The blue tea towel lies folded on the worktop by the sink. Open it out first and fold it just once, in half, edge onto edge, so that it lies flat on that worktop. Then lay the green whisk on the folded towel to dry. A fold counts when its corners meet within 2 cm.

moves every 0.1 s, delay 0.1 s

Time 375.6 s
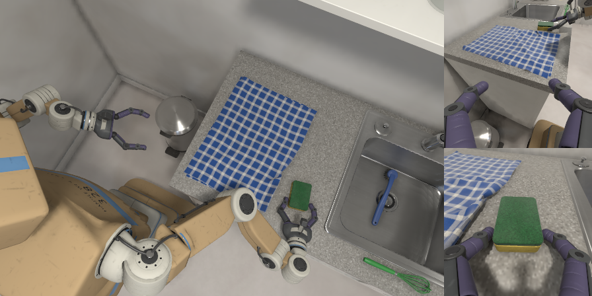C573 R567758280523549584596500474071t500456646i500544647e509707274 L438727336589546499499500400092t500555646i500446647e330723345

Rt500493500i500507500
hold
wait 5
R498498499 L499498499
R498493498e495498502 L499492499e501493500
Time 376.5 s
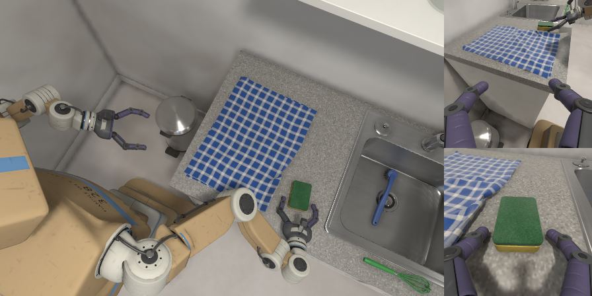C573 R567758280523549584596500474089t500447646i500552647e509707274 L438727336589546499499500400092t500555646i500446647e330723345

R498484498e491492503 L498484499e501485500
R498477499e490487503 L498477500e501478501
R498475499e492485502 L498476500e501477502
R499478500e493485500 L499478499e501478500
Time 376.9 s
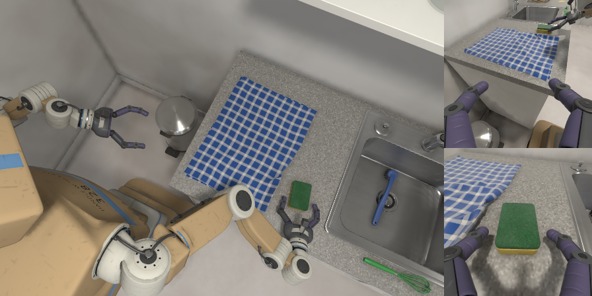C573 R567752280523549584596500474089t500447646i500552647e506702275 L438720336589546499499500400092t500555646i500446647e330715346

R499486499e495490498 L499486499e500486498
hold
hold
L498499500
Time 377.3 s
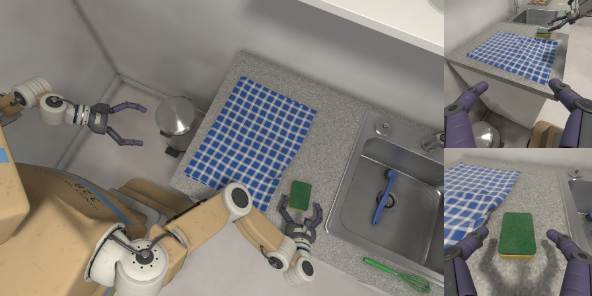C573 R567748280523549584596500474089t500447646i500552647e505700274 L438716335589546499499500400092t500555646i500446647e330711345

hold
hold
hold
R500499498499500500500
R501500496497501501500
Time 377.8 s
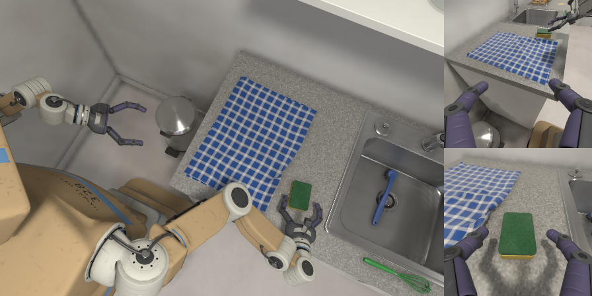C573 R567748280523549584596500474089t500447646i500552647e505700274 L438716336589546499499500400092t500555646i500446647e329711345

R503501493493501502500
R505502491490502504500
R508502489488502504500
R510502488486503504500e496509493
